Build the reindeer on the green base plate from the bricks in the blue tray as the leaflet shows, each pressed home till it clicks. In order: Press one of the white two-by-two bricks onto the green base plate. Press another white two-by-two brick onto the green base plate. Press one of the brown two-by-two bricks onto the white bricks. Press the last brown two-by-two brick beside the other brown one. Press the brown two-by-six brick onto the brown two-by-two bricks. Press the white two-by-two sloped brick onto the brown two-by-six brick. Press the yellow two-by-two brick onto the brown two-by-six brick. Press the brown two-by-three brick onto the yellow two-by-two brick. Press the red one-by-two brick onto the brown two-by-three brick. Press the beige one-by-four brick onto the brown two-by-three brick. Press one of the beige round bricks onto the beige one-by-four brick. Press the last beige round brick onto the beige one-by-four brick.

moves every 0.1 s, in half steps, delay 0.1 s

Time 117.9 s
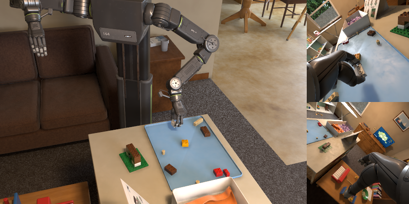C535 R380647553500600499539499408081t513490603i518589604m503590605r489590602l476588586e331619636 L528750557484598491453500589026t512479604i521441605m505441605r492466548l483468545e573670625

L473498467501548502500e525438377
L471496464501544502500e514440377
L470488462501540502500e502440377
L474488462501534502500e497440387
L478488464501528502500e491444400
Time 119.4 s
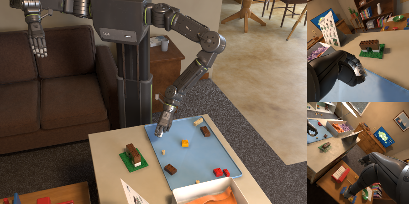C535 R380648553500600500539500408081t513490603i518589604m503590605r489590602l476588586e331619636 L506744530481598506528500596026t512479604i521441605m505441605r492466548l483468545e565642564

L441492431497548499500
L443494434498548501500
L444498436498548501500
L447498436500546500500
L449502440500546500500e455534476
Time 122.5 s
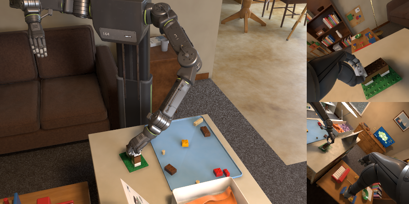C535 R380648553500600500539500408081t513490603i518589604m503590605r489590602l476588586e331619636 L482745500490598517587500549026t512479604i521441605m505441605r492466548l483468545e540657551

L500508500
hold
L499502498
hold
L497502499
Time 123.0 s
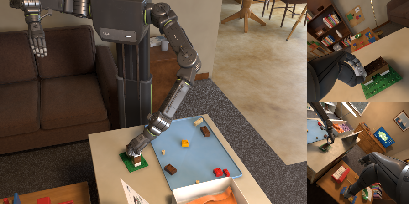C535 R380648553500600500539500408081t513490603i518589604m503590605r489590602l476588586e331619636 L482746500490598517587500549026t512479604i521441605m505441605r492466548l483468545e540658551

L497502499
hold
L499502498
hold
hold
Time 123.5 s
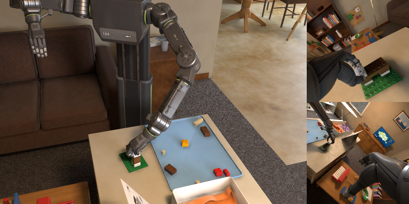C535 R380648553500600500539500408081t513490603i518589604m503590605r489590602l476588586e331619636 L481746500491598517587500549026t512479604i521441605m505441605r492466548l483468545e539659551

hold
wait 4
L501504502
L499508503
L501514502
L501520502
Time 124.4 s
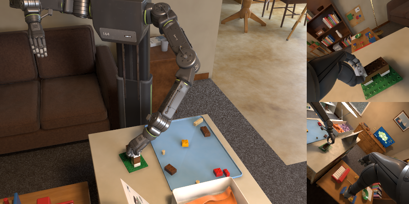C535 R380648553500600500539500408081t513490603i518589604m503590605r489590602l476588586e331619636 L481747500490598516587500549026t512479604i521441605m505441605r492466548l483468545e539659550

L501522502
L501522502
L502520503
hold
L502514503
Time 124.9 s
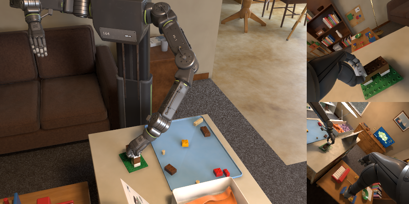C535 R380647553500600499539499408081t513490603i518589604m503590605r489590602l476588586e331619636 L481748500490598516587501549025t512480604i521442605m505441604r492466548l483468545e537661551

L502508503
L502506503
hold
hold
hold
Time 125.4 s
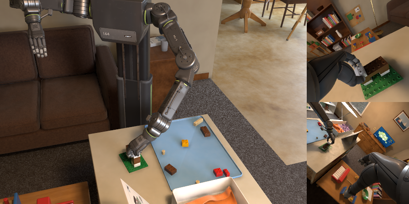C535 R380648553500600500539500408081t513490603i518589604m503590605r489590602l476588586e331619636 L481748500490598516587500549026t512480604i521442605m505441604r492466548l483468545e538660551

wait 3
L502506503t501484496i499508498m500507498
L502502503t500501500i500501500m500501500
Li500499500m500499500
L505498504t500501500i500498500m500499500
L504480502t500501500i500498500m500498500
L507458503t500502500i500498500m500497500
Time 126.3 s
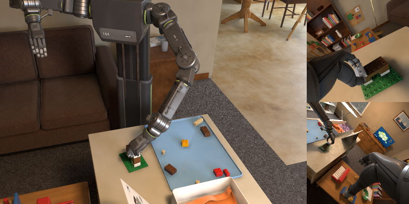C535 R380648553500600500539500408081t513490603i518589604m503590605r489590602l476588586e331619636 L481748500491598517587500549030t512482604i521440605m505439605r492466548l483468545e539660551

L512436509497504499500t500509500i500492500m500491500r500500502l500500501
L529428517496508498500i499493500r500500505l500500503e550432502
L556444534495516496500m500496500l500500502
L582472553493522497500t501502500i499498500r500501503
L602502567493526497500r499500502l500500501
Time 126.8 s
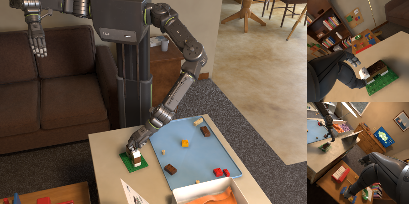C535 R380648553500600500539500408081t513490603i518589604m503590605r489590602l476588586e331619636 L486736502492599515589500546046t512490604i520432605m505431605r492466552l483468548e547650551

L609522571492528498500
L611536570492528498500r500500502l500500501
L610540569491528496500l500500501
L609540567491528496500r500500501e547502551
L609538567491530496500l500500501
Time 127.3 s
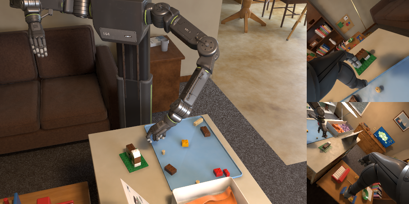C535 R380647553500600500539500408081t513490603i518589604m503590605r489590602l476588586e331619636 L507740515497600509596501528047t513491604i520431605m505431605r492467555l482468549e562650563

L610536564491530496500
L608536565492528498500
L603536561492526498500
L593536556493522500500
L571536543495516499500
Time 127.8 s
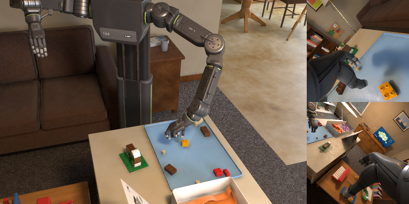C535 R380648553500600500539500408081t513490603i518589604m503590605r489590602l476588586e331619636 L530747528500600503600500508047t513491604i520431605m505431605r492466555l482468550e570650574

L547536530
L525530518499506498500
L513520511
L508510505
hold
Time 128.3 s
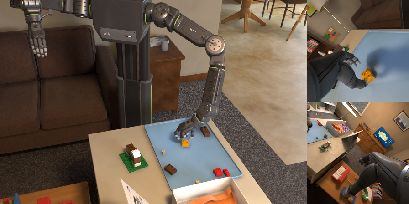C535 R380648553500600500539500408081t513490603i518589604m503590605r489590602l476588586e331619636 L540753534500600500600500500047t513491604i520431605m505431605r492466555l482468550e571653576

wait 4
L498502501
hold
hold
L499502503
hold
hold
L501518502500498500500
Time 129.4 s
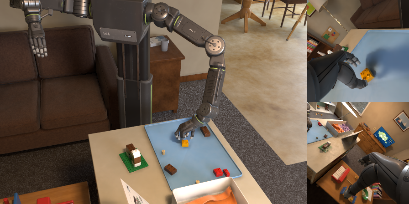C535 R380648553500600500539500408081t513490603i518589604m503590605r489590602l476588586e331619636 L540754534500600500600500500047t513491604i520431605m505431605r492466555l482468550e571653576

L501532502500496500500
L501542502e488536503
L501540502498496501500e489536505
L502532503e492530510
L504522502e495518508
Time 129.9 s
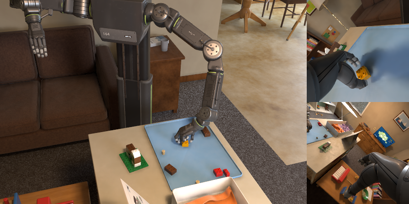C535 R380648553500600500539500408081t513490603i518589604m503590605r489590602l476588586e331619636 L540760534500600501600500502047t513491604i520431605m505431605r492466555l482468550e569658576

L502512503499498498500
hold
hold
hold
Lt500497500i500503500m500502500
Lt500491500i500509500m500508500
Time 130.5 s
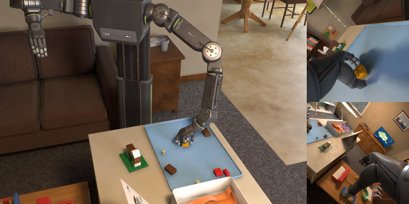C535 R380648553500600500539500408081t513490603i518589604m503590605r489590602l476588586e331619636 L541762535500600500600500503047t513491604i520431605m505431605r492466555l482468550e568661577

Lt500488500i500512500m500511500
Lt500495500i500505500m500505500
Lt500492499i500503500m500503500r500500499l500499500
Lt501481495i499508498m500507498r500500498l501499498
Lt503470489i498514496m500513495r500500497
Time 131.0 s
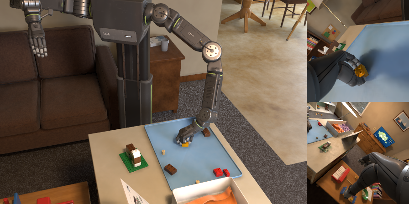C535 R380648553500600500539500408081t513490603i518589604m503590605r489590602l476588586e331619636 L541762535500600500600500503029t513481604i520440605m505440605r492466555l482467550e568661577

Li498515495m499514494l501500498
Lt503471489i498518495m499516494r500500498l500500498
Lr500500498l500500498
Lr500500498l500500498
Lt503470488r500500498l500500498
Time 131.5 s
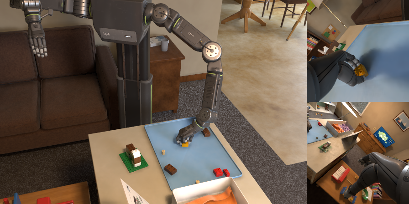C535 R380648553500600500539500408081t513490603i518589604m503590605r489590602l476588586e331619636 L541762535500600500600500503026t513480604i520442605m505441604r492467551l482467546e568661577

Lt503471489i498516495m500514495r500500498
Lt503472490i499515496m500513496r500500498l500499498
Lt503473491i499514496r500499498
Lt503473490l501501501
Lm499513495
hold
Ll501501501
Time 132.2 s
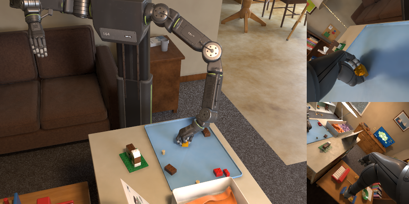C535 R380648553500600500539500408081t513490603i518589604m503590605r489590602l476588586e331619636 L541762535500600500600500503026t513480604i520441605m505441605r492466548l483467545e568661577

hold
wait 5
L500480500
L497458499
L481436495500496500500
L458430488501492502500
